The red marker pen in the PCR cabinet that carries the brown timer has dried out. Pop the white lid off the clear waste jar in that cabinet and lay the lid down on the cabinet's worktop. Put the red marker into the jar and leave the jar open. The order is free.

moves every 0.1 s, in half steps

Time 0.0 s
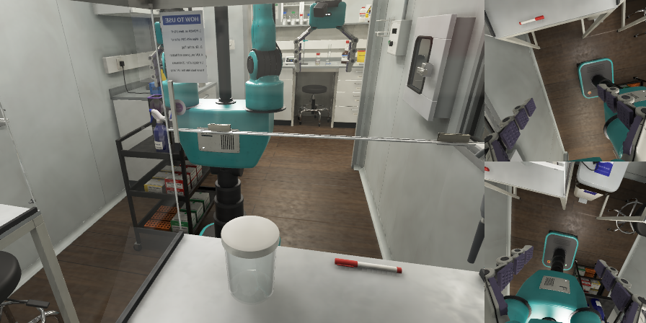C524 R456533454500600500403500524116e435440554 L552525452500600500403500523116e517440550

R500498503 L498496504
R500502503 L498502504
R498516504e500518497 L498516504e500518497
R497534503e500536497 L499536501e502536496
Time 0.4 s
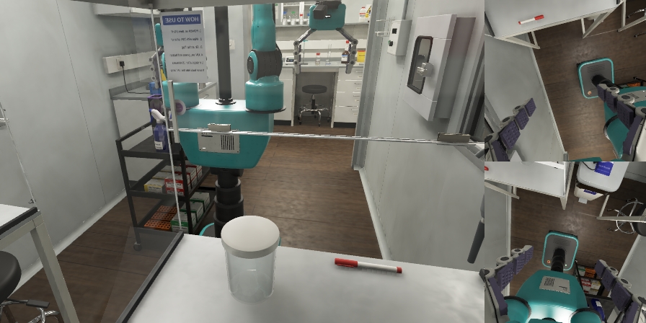C524 R456535454500600500403500524116e435440553 L552527452500600500403500523116e517440550

R497552503e500550497 L499552501e502550496
R499558501e500552494 L499556501e502552496
R499554501e502552496 L500552503e500550497
R500544503e500550500 L498544504e500550500
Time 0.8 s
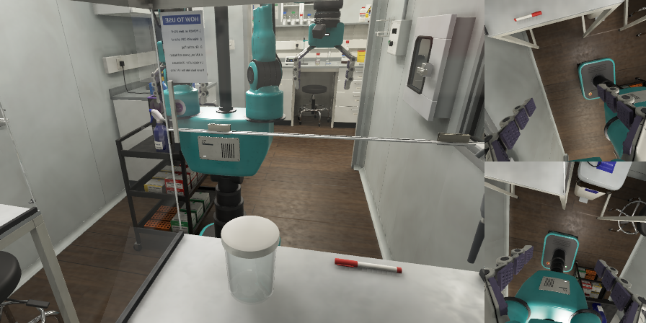C524 R456545454500600500403500524116e435449553 L552538452500600500403500523116e517449549

R498528504e498546504 L498528504e500546503
R498512504
hold
hold
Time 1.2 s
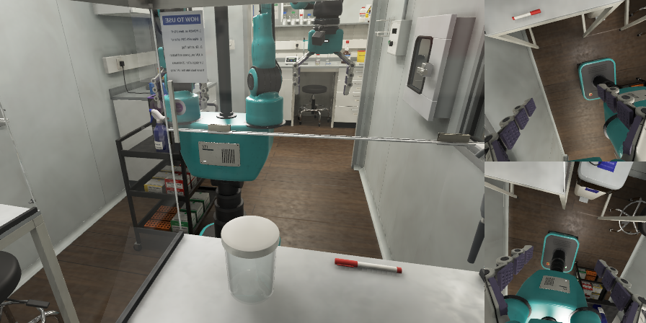C524 R456548454500600500403500524116e435455554 L552540452500600500403500523116e517455550

hold
hold
hold
R518512481487494498500 L488518478490506507500
R536524459475488496500 L477538451479514516500
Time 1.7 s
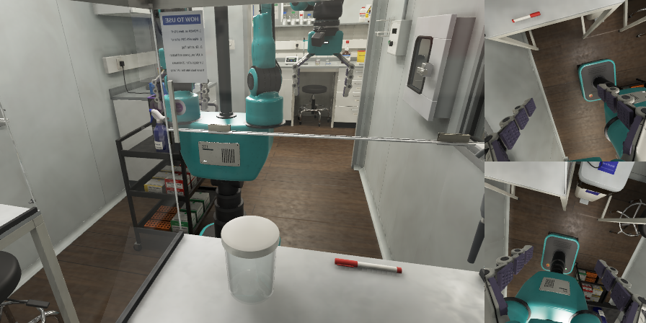C524 R457549452500600497402501522116e435455554 L551542450498600497403499525116e517455549

R552536441463484496500 L469556428471518521500
R557538435461484495500 L467562419468520524500
R558540433459482494500 L465564418466522525500
R558540433458482493500 L464562416465522527500
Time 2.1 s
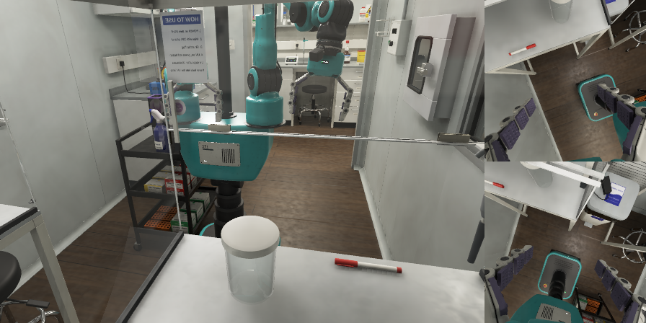C524 R466556442503597477401506512116e437455551 L546552437484597483407491536116e520454541

R557540432458482493500 L464562416465522527500
R557538432456482494500 L464562416465522527500
R554538432456482494500 L463562418465522527500
R554538432456482494500 L463562418465522527500
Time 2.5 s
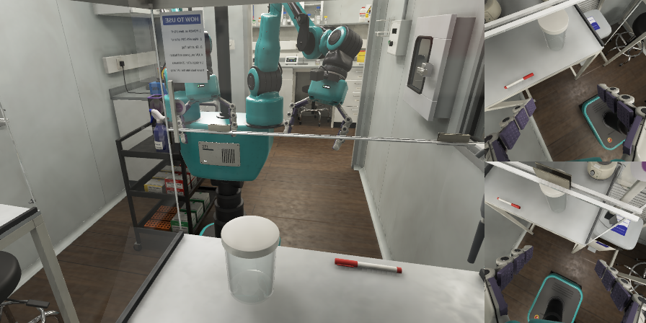C524 R477564428511587452401511497116e440457544 L539566420463586465416485553116e527456525

R551538431458482493500 L463562418465522527500
R547538430456482494500 L465562418465522527500
R543540428456482494500 L464562419465522527500
R536540427458484495500 L464562419466522525500
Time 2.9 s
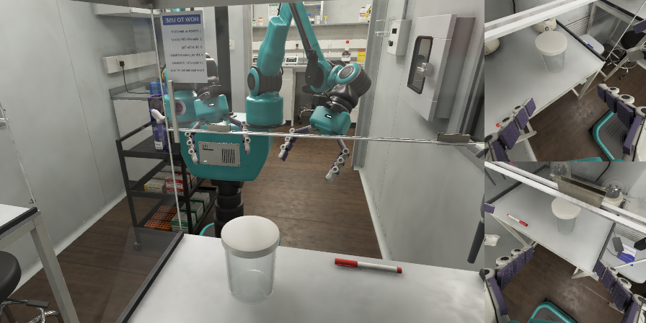C524 R485571416519574435402512485116e445461531 L534576407447573456425485565116e536464504

R530540423458484495500 L464562419466522525500
R523540422458484495500 L464562419466522525500
R519540420458484495500 L464562419465522527500
R515540421458486495500 L464562419465522527500
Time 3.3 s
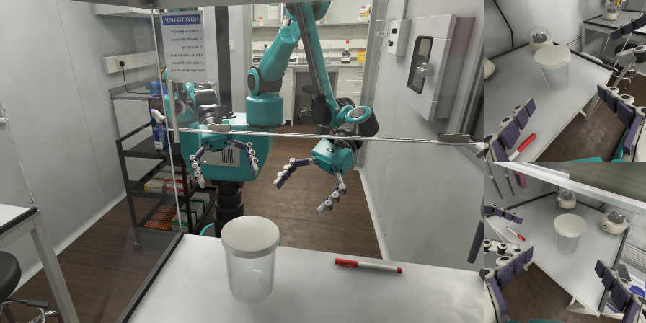C524 R490580400529552420405509471116e451471513 L527589391429551451439489578116e545481484

R512540421458486495500 L464562419465522527500
R509540421458486495500 L462562421466522525500
R506538424459486494500 L465558426468520524500
R502532431463490496500 L469550436472516520500
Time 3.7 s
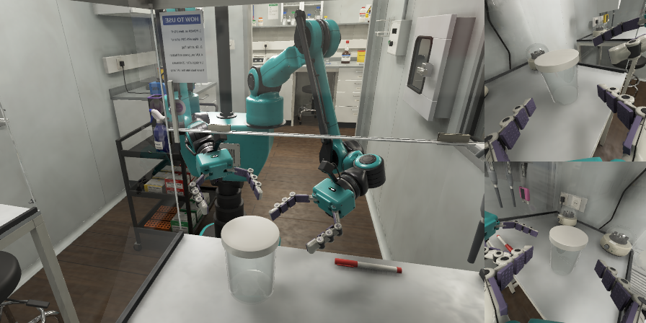C524 R492586387537532413407503462116e453489496 L521599378418532453449496586116e550505467

R499520455476494498500 L480530461481510515500
L491512484
hold
hold
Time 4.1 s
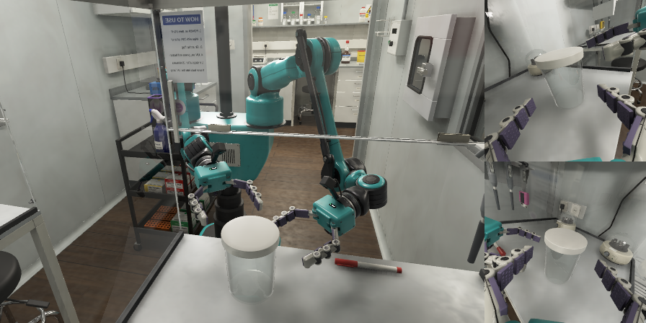C524 R492589381539523411408500460116e453497490 L519603373414522455454500589116e550516463

hold
hold
hold
L499494501
